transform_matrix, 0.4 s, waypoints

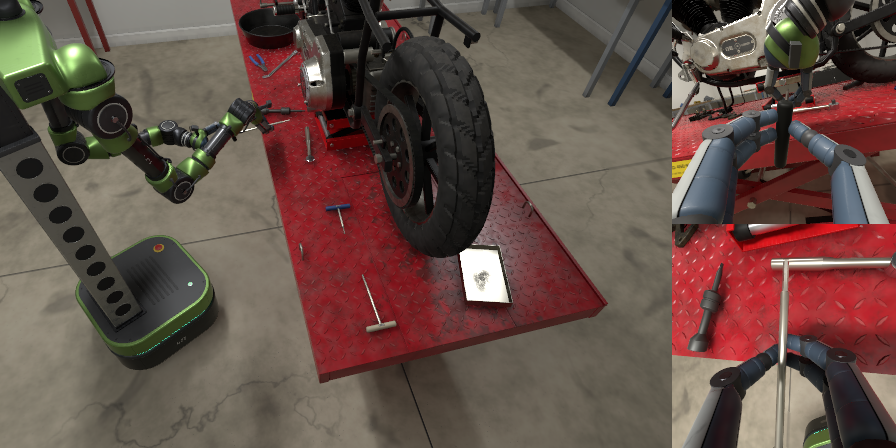R 677 -91 803, 55 -2 -84, -36 -91 -22, 0, tips 0 -7 144, 12 7 146, -12 5 146. L 539 -15 802, 88 -46 13, -40 -86 -30, 10, tips 0 13 144, 12 -14 146, -12 -14 146. Base. Camera -156 -1315 1906, 46 46 -76, 72 -69 2
right matrix: 0.754 -0.362 0.548 0.677 -0.423 -0.906 -0.016 -0.091 0.502 -0.220 -0.837 0.803; gripper: 0.000; thumb: 0.000 -0.007 0.144; index: 0.012 0.007 0.146; middle: -0.012 0.005 0.146
left matrix: -0.251 -0.404 0.880 0.539 -0.213 -0.863 -0.458 -0.015 0.944 -0.302 0.130 0.802; gripper: 0.010; thumb: 0.000 0.013 0.144; index: 0.012 -0.014 0.146; middle: -0.012 -0.014 0.146
base: 0.000 0.000 0.000

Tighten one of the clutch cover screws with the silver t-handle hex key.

right matrix: 0.754 -0.362 0.548 0.677 -0.423 -0.906 -0.017 -0.091 0.502 -0.219 -0.836 0.917; index: 0.012 0.006 0.145; middle: -0.012 0.004 0.145
left matrix: -0.250 -0.404 0.880 0.539 -0.214 -0.863 -0.457 -0.015 0.944 -0.303 0.129 0.916; gripper: 0.000; thumb: 0.000 -0.005 0.136; index: 0.012 0.000 0.140; middle: -0.012 0.001 0.140
base: 0.000 0.000 0.001
